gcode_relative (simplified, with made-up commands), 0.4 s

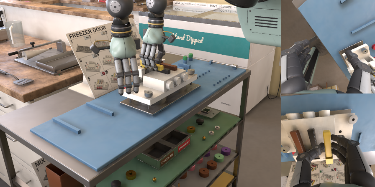R 498 40 166, 2 8 -100, 1 100 8, 13, tips 0 -17 144, 23 14 146, 0 14 146, -23 14 146. L 403 301 203, 0 0 -100, 82 -58 1, 98, tips 0 59 145, 23 -58 147, 0 -57 147, -23 -58 147. Base. Camera -231 930 566, 61 -67 -42, -75 -66 -4

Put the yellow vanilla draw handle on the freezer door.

T1 G91 G1 X-0.7 Y1.1 Z-11.0 A0.3 B-0.2 C0.5 S0.3
T2 G91 G1 X0.0 Y0.0 Z0.0 A0.0 B0.0 C0.0 S99.1
